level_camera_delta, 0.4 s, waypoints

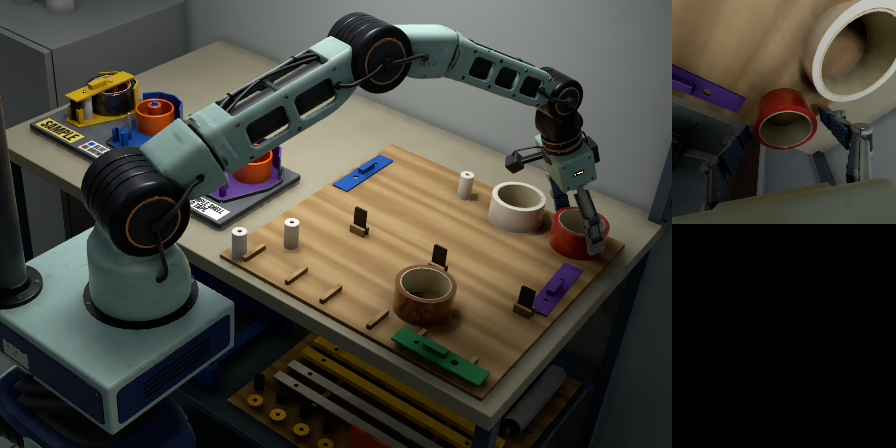R 476 905 1345, 35 93 10, -25 0 97, 113. Base. Camera 954, 4 57 82, 100 -7 0

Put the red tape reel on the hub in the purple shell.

R500499500500500500450 B500500500
